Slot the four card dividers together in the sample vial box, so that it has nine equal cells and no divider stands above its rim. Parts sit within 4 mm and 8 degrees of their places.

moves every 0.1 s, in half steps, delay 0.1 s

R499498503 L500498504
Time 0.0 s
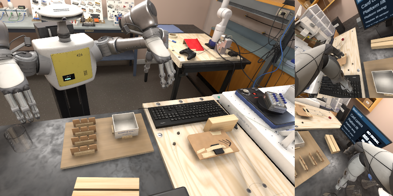C539 R413601349500600500565500424104t509490633i525612635m507613635r489613631e320590356 L514590391500600500435500576104t509510633i525388635m507387635r489387631e522585484

B499504500
B496516500
R503496507 B492530500
B488542500
B486550500
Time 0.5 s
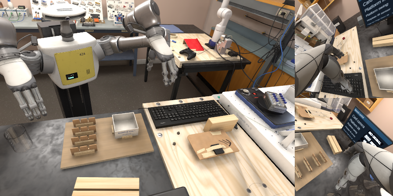C539 R419601359500600501565500424104t509490633i525612635m507613635r489613631e328590366 L521590401500600500435500576104t509510633i525388635m507387635r489387631e529585495

L501498506 B485553500
B486550500
B488543500
B492531500
B495517500
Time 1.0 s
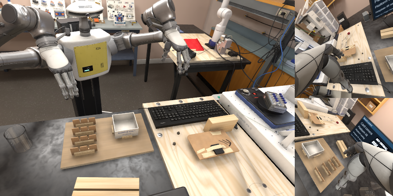C539 R434600382499600500565500424104t509490633i525612635m507613635r489613631e341590387 L536590424500600500435500576104t509510633i525388635m507387635r489387631e543585515

hold
hold
hold
hold
hold
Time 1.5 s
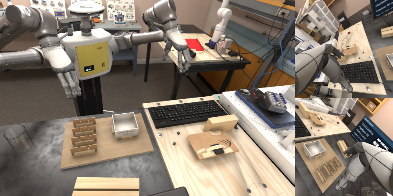C539 R434601382500600500565500424104t509490633i525612635m507613635r489613631e342590389 L536590424500600500435500576104t509510633i525388635m507387635r489387631e543585517

hold
hold
hold
hold
Li499500500m500507500r500502500
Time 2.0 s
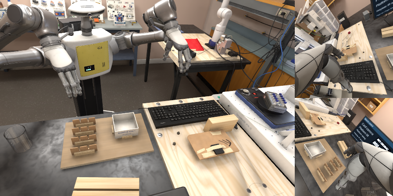C539 R434601382500600500565500424104t509490633i525612635m507613635r489613631e342590389 L536590424500600500435500576104t509510633i525388635m507387635r489387631e544585517

Li496500500m499528494r499521500
Li493500500m499553474r499555485
Li493500500m500553452r500561458
Lm501530459r501540445
Lm501510475r502513460
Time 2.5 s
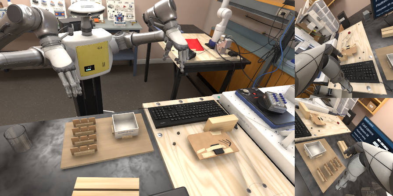C539 R434601382500600500565500424104t509490633i525612635m507613635r489613631e342590389 L536590424500600500435500576075t509510633i517389635m506449596r488452600e544585517

Lm501501491
Lm500501495r500500495
Lr500500498
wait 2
Ri498500500m499486499r500495501
Ri495500500m498458489r499471498
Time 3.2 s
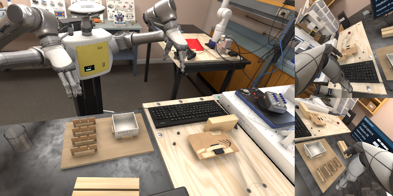C539 R434601382500600500565500424104t509490633i525612635m506612635r489613631e342590389 L536590424500600500435500576073t509510633i516388634m506453580r489457571e544585517

Ri493500500m500441463r499437474
Ri494500499m501455449r500441447
Rm502481461r504469450
Rr501493473
Rr501498491
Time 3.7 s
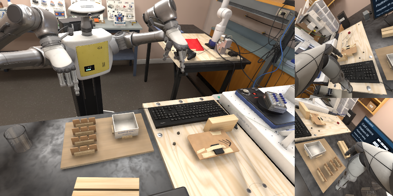C539 R434601382500600500565500424072t509490633i517608636m506547583r489543579e342590389 L536590424500600500435500576073t509510633i516388634m506453580r489457571e544585517

Rr500500494
Rm500500499
Rt501502500i500503499 Lt500498501i500502501
R501498506500504500500t501506501i500499500r500501500 Lt501494501i500509502
R503498507497512499500t501508501i499496500 Lt502491500i500512501
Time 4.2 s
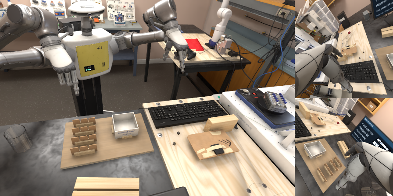C539 R434601382500600500565500424071t509491633i517607636m506547580r489543571e342590389 L536590424500600500435500576073t509510633i516388634m506453580r489457571e544585517

R507498510495520498500t502509500i500494499 Lt502490500i500512500
R510498517495528498500t502510500i500496498 Lt501493500i500509499
R512498521494534496500t502510500i500497498 Li500509500
R512498521494536496500t502510500i500496499e532468502 Lt501498498i500510500
R510504517494534496500t502510500i500493500e528462507 Lt501495500i500511500
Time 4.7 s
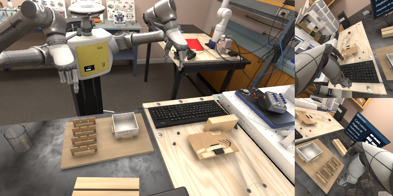C539 R437601385502600496544495410049t511507634i516598635m506547580r489544572e349585388 L536590424500600500435500576051t511498634i516408635m506453580r489457571e544585517

R507512514495530498500t502510500i500490500e523468507 Lt502492500i500511500
R504524509496522500500t502510500i500489500e513480505 Lt502490500i500510500
R500536504497512499500t501509500i500489500e502492504 Lt502489500i500510500
R499544503t501507500i500490500e494502501 Lt502489500i500511500
R499548503t501506500i500490500e494512496 Lt501491500i499505500
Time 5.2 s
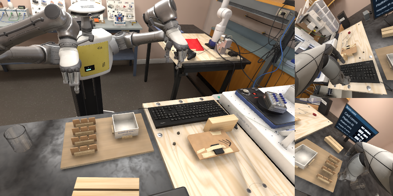C539 R438608387503600492524491403026t514522634i516582635m506547580r489544572e350580390 L536590424500600500435500576028t513484634i517425635m507453580r489457571e544585517

R499550503500500500500t501507500i500489500e497518493 Lt501492501i499504500
R498552501t501507500i500495500 Lt501492501i500502500
R499550503t501503500i500495500 Lt501491500
R499550503t501503500 Lt501490498i502512497m500500499r500500499
R499550503t500507498i501491498m500500499r500500499 Lt500498500i500501500m500500501r500499500
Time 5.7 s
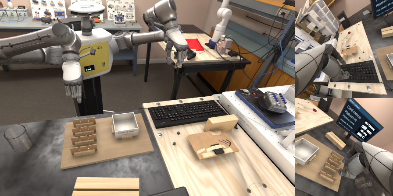C539 R438622387502600491524491403012t515531634i517570636m507547580r489544572e349585388 L536590424500600500435500576012t515470634i517431635m507453580r489457571e544585517

R499550503t500499500i500499500m500500501r500500499 Lt500499500i500499500m500500501r500500501
R499552503t500501500i500498500m500500501 Li499494501r500500501
R500552504t500509498i501491497m500500498r500500498
R500548504t500500501i499502500m500500499r500500501
R499546503m500500501
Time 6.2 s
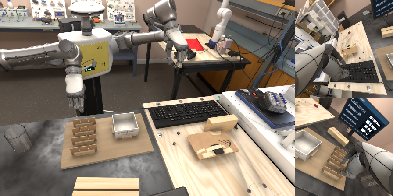C539 R438637387502600492524491403000t517538633i518561633m507547579r489544570e349591386 L536590424500600500435500576009t516468634i517432635m507453581r489457572e544585517

R499540503
R499530503
R499518503t500499500
R499508503
R501502502
